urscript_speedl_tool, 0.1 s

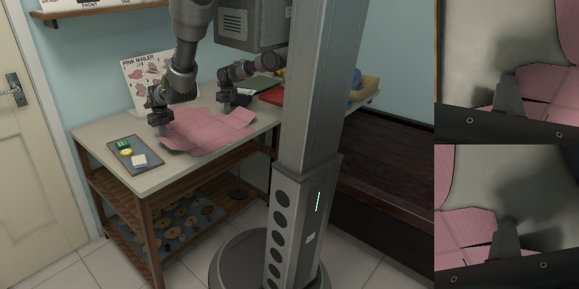R 33 664 1427, 1 100 1, 78 -1 63, 0. L -268 664 1186, -1 100 0, 78 0 63, 0. Base. Camera 676, -2 52 86, 100 3 0

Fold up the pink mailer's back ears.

speedl(in_tool([0.001, -0.010, -0.010, 0.00, 0.00, 0.00]), a=5) # right
rq_move(255) # right
speedl(in_tool([0.000, -0.002, -0.010, 0.00, 0.00, 0.00]), a=5) # left
rq_move(254) # left
set_base([0.000, 0.000, 0.00])
